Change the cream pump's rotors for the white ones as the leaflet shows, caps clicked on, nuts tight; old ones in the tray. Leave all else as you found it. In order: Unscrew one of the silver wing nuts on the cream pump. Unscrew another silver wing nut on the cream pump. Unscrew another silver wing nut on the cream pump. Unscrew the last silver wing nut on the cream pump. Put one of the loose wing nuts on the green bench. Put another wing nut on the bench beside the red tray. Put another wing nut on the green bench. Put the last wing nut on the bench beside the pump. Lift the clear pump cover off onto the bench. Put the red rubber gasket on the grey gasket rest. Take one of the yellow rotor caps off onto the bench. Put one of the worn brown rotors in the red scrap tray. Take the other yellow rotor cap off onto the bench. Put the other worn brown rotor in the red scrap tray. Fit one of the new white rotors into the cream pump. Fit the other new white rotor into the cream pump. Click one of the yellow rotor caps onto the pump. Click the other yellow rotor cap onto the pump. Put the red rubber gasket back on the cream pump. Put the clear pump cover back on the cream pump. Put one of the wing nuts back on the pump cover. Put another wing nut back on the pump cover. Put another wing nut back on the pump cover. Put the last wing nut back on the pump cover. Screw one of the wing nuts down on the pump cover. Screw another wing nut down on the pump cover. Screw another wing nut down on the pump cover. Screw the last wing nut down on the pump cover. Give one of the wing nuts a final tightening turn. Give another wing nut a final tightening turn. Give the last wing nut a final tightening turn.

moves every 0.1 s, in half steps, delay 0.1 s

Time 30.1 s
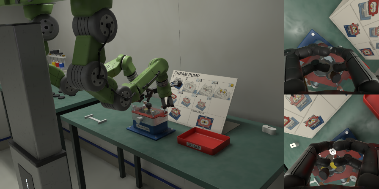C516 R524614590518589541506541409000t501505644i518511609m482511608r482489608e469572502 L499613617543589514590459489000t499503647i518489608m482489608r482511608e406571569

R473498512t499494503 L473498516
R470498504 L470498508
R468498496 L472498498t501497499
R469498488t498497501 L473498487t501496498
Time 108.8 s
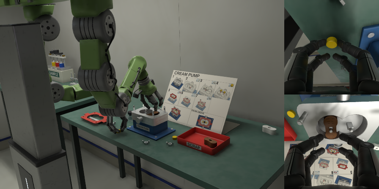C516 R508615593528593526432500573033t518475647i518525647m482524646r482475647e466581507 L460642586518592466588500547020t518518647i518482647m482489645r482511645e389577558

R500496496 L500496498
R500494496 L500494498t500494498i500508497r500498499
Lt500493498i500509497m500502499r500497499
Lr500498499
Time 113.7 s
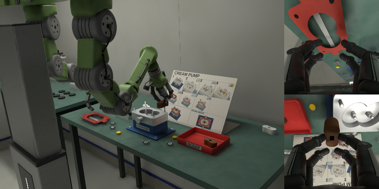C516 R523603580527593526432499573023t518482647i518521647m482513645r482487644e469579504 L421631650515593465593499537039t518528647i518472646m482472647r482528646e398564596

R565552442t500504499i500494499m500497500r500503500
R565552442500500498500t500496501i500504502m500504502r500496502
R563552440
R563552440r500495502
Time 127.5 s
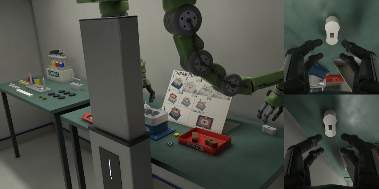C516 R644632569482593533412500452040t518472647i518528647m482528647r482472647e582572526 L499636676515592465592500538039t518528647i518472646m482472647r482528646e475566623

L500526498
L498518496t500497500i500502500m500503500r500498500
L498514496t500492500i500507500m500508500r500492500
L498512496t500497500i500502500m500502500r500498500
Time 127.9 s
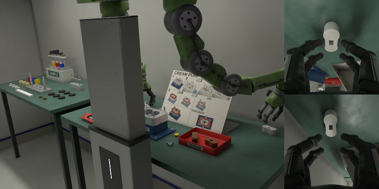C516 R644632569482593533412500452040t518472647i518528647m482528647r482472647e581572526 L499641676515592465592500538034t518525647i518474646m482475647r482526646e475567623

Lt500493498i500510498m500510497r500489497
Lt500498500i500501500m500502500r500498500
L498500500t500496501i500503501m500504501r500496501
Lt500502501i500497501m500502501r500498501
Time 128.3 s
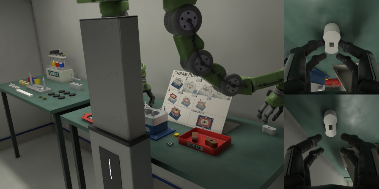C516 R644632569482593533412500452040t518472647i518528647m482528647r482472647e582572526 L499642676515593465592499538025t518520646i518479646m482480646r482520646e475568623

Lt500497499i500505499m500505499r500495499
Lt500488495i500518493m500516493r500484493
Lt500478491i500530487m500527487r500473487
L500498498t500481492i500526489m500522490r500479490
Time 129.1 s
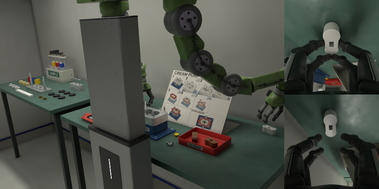C516 R644632569482593533412500452040t518472647i518528647m482528647r482472647e582572526 L499640676515593465592499538022t519518646i518480646m482493643r482507642e475567623

L498456498t499492498i500511497m500497501r500503502
L500452498m500499500r500501501
L500460498t500491497i500513496m500502499r500498499
L500472500
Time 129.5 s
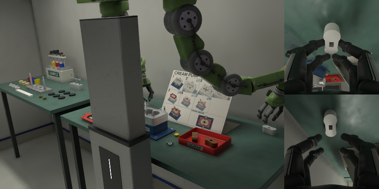C516 R644632569482593533412500452040t518472647i518528647m482528647r482472647e582572526 L499632676515593466592499538022t518518647i518480646m482490644r482509644e475565622

L498486500t500492497i500511496m500501499r500499499
L498494500t500493497i500510497m501500500r500501500
Lm500499500
Lt500494498
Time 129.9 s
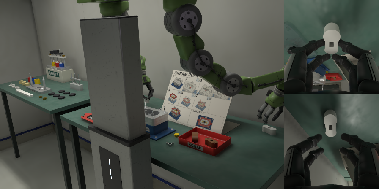C516 R644632569482593533412500452040t518472647i518528647m482528647r482472647e582572526 L499629676515593465592499538022t518519646i518480646m482490644r482509643e475563622

Lt500492498i500511497m500501500r500499500
Lt500492497i500512496m500503499r500498499
Lt500491497 B502499500
Lt500492497 B504498500
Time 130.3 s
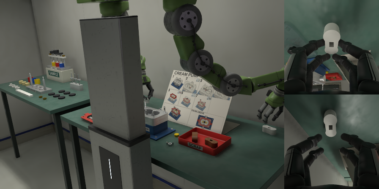C516 R644632569482593533412500452040t518472647i518528647m482528647r482472647e582572526 L499629676515593465592499538022t519518646i518480646m482490644r482509643e475563622

Li500511497m500501500r500499500 B505498500
B506498500
Lt500493498i501510497r500501500 B507497500
B507496500
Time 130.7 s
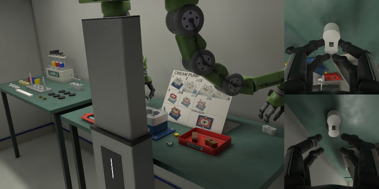C516 R647632570482593533412500452040t518472647i518528647m482528647r482472647e584572528 L501629678515593465592499538022t519518646i518480646m482490644r482509643e477563623

Lt500494498i501509497m500500499r500501500 B508496500
Li501509497m500499500 B509496500
Li501509497r500501501 B510496500
Li501509497 B509495500
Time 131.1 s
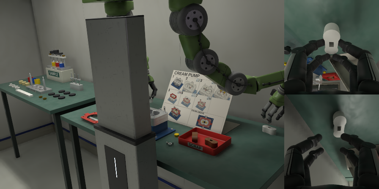C516 R650632571482593533412500452040t518472647i518528647m482528647r482472647e587572528 L505629678515593465592499538022t519519647i518480646m482490644r482510643e480563624

Li501509497 B509495500
B509496500
B509496500
B508496500
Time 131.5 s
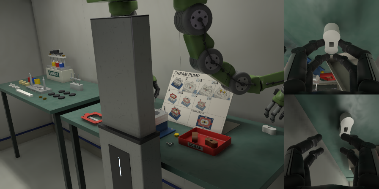C516 R655632572482593533412500452040t518472647i518528647m482528647r482472647e592572530 L509629680515593465592499538022t519519647i518480646m482490644r482511644e485563626

B508497500
B507497499
B505497500
Li501509497 B504498500
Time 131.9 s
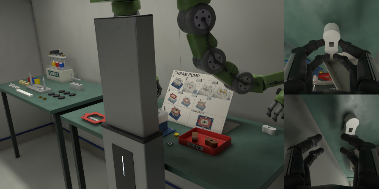C516 R658632573482593533412500452040t518472647i518528647m482528647r482472647e595572531 L512629681515593465592499538022t519519647i518480646m482490644r482511644e488563627

Lt499494498i501509497 B503499500
Li501509497
Li502509497
Li502509497
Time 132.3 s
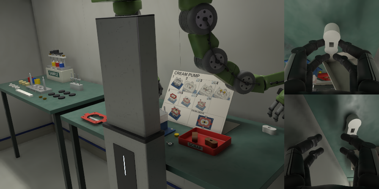C516 R659632573482593533412500452040t518472647i518528647m482528647r482472647e596572531 L513629681515593465592499538022t518519647i518480646m482489644r482511644e489563627

Li502509497
Li502509497
Li501509497m500501500
Li501509497
Li501509497
Li501509497
Li501508497
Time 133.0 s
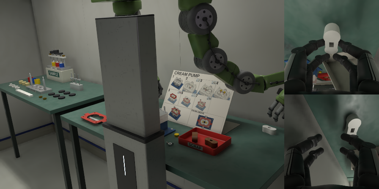C516 R659632573482593533412500452040t518472647i518528647m482528647r482472647e596572531 L513629681515593465592499538022t518519647i518480646m482489644r482511644e489563627

Li501508498
Li501508498
Li501508498
Lt500495498i501509497
Li501509497
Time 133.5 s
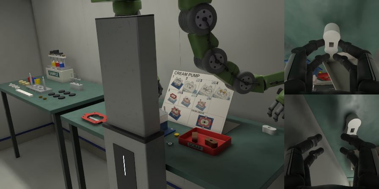C516 R659632573482593533412500452040t518472647i518528647m482528647r482472647e596572531 L513629681515593465592499538023t518519647i518480647m482489644r482511644e489563627

Li501509497
Li501508498
Li501508498
Li501508498
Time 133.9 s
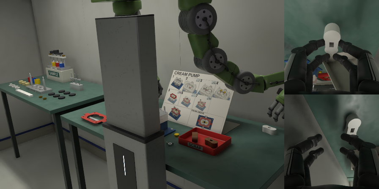C516 R659632573482593533412500452040t518472647i518528647m482528647r482472647e596572531 L513629681515593465592499538023t518519646i518480646m482489644r482511644e489563627

Li501508497
hold
hold
hold
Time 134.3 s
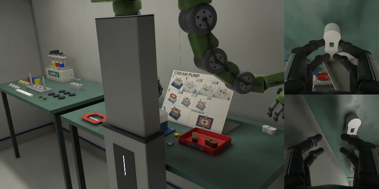C516 R659632573482593533412500452040t518472647i518528647m482528647r482472647e596572531 L513629681515593465592499538023t518519647i518480646m482489644r482511644e489563627

hold
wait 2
Lt500492498i501510497m500502499r500498499 B496502500
Li501510497 B485507500
Lt500491498i501512497m500503499r500496499 B473513500
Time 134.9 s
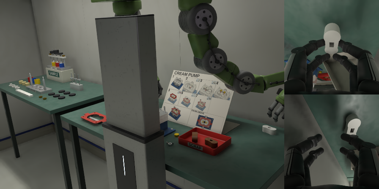C516 R658632573481593533412499452040t518472647i518528647m482528647r482472647e596572531 L513629681515593465592500538022t518519647i518480646m482490644r482510644e489563627

Li501511497r500498499 B467516500
Lt500492497i501510497m500502499r500499500 B472514500
Lt500494498i501508498m500499501r500502501 B484508500
Lt500496498i501506498m500497501r500504501
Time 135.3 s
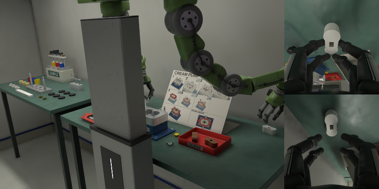C516 R642630568483593533412501452040t518472647i518528647m482528647r482472647e581572527 L496629676516593466592498538022t518519647i518480647m482490644r482509644e475563622

Li501505498m500496501
Lt500497499i501505499r500504502
Lt500495498i501507498m500499500r500501500
Lt500493498i501511497m500504499r500496499
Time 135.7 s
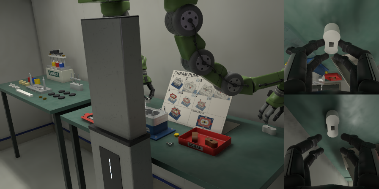C516 R647633570481593533412499452040t518472647i518528647m482528647r482472647e582572527 L501630678514593465593500538023t518519647i518480647m482486645r482514645e475563623

Li501511496m500505498
Lt500492498i501511497
Lt500493498i501510497
Li501509497m500500501r500501500
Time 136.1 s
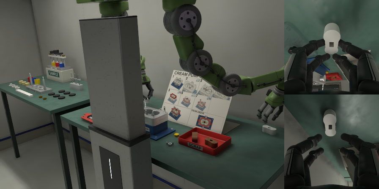C516 R644631568482593533412500452040t518472647i518528647m482528647r482472647e582573527 L498629676515593465592499538022t518519647i518480647m482490644r482510644e475563622

L506500502t500494498i501507498m500498501r500502501
R502516500498500498500 Lt500495498i501506498m500497501r500503501
R494528498494498496500 Lt500496499i501506499r500503501
R490532499 Li501505499r500503501
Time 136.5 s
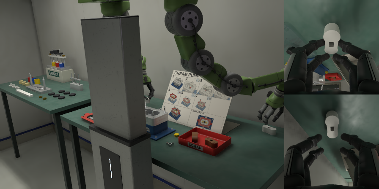C516 R645634569482593531412499452040t518472647i518528647m482528647r482472647e582572527 L500629677515593465593500538023t518519647i518480647m482488645r482511645e475563623

R494528500 Li501506498
R498526500500500498500 Li501506498r500501500
R502522500t500502500i500498500m500498500r500502500 Li501506498
R500518500t500508500i500492500m500492500r500507500 Li501505498
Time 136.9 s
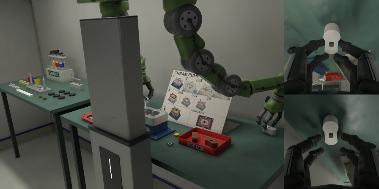C516 R644640569483594530413500451040t518472647i518528647m482528647r482472647e582573528 L499629677515593465592499538023t518519647i518480647m482487645r482513645e475563623

R500512498t500504499i500497499m500497499r500502499 Li501506498
Rt500509497i500487496m500487496r500513496 Li501506498
Rt500504500i500496500m500497500r500503500 Lt500495498i501507498r500499500
R496498498i500497501m500497501r500503501 Li501507498m500501500
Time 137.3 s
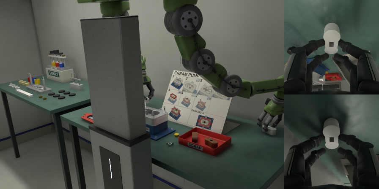C516 R645643569483594530413500451025t518480645i518520645m482519645r482481645e582574528 L499629677515593465592499538023t518519647i518480647m482487645r482513645e475563623

Rt500497501i500503501m500499502r500501502 Li501507498
Rt500506498i500490497m500492498r500508498 Li501508498
Rt500515494i500478491m500480492r500520492 Li501508498
Rt500521491i500471487m500475487r500525487 Li501508498
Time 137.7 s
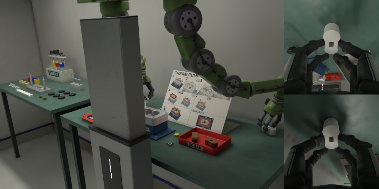C516 R644643569483594530413500451023t518480646i518519646m482514645r482485645e581574528 L499629677515593465592499538023t518519647i518480647m482487645r482513645e475563623

Rt500518493i500475490m500484493r500516493 Li501507498
R498494498t500512496i500482494m500495498r500506498
R498490498t499509497i500487496m500502501r500499501
R500480498t499508498i500488496m500503501r500498501
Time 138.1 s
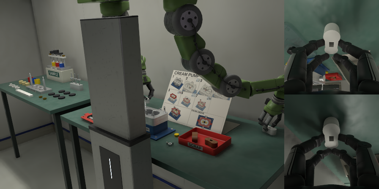C516 R644642569483594530413500451022t519481646i518519646m482507643r482493643e581574528 L499629677515593465592499538023t518519647i518480647m482487645r482513645e475563623

R500468498i500489496m500504501r500496501
R500458498t499507498i500490497m500504501
R498452498i500489496m500499499
R498456498t500509497m500497499r500503499
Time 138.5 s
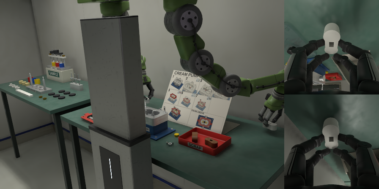C516 R644634569484594530413500451022t518481647i518519646m482511644r482489644e581573527 L499629677515593465592499538023t518519647i518480647m482488645r482513645e475563623

R498468498i500487495m500495498r500504498
R498484498i500487496m500496499
R500492498m500497499r500503499
Ri500488496m500498499
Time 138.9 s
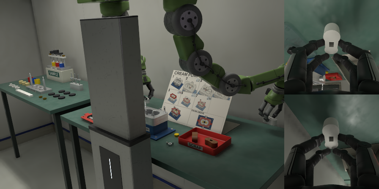C516 R644630569483594530413500451022t519481647i518519646m482509644r482490643e581573527 L499629677515593465592499538023t518519647i518480647m482487645r482513645e475563623

hold
hold
Rt500508497i500489496m500499499r500501499 B496502500
B487506500
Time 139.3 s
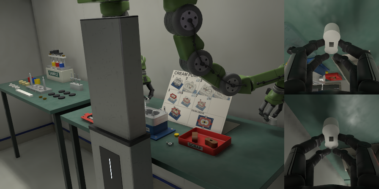C516 R644630569483594530413500451022t519481647i518519646m482510644r482490644e580572527 L499629677515593465592500538023t518519647i518480647m482488645r482513645e474563622

Rm500499500r500501500 B477510500
Rt500509497i500488496m500498500r500502500 B467515499
Ri500487495m500497499r500502499 L488496495 B458519499
Ri500488496m500498499 B451523499
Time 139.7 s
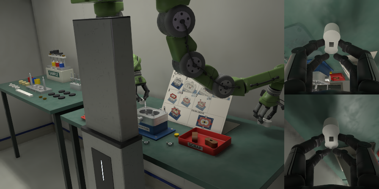C516 R634630565483594530413500451022t519481646i518519646m482510644r482490644e571573524 L489629673514593465593500538023t518519647i518480647m482488645r482513645e466563619

B445525500
Rm500499499 B441527499
B439528499
B439528499
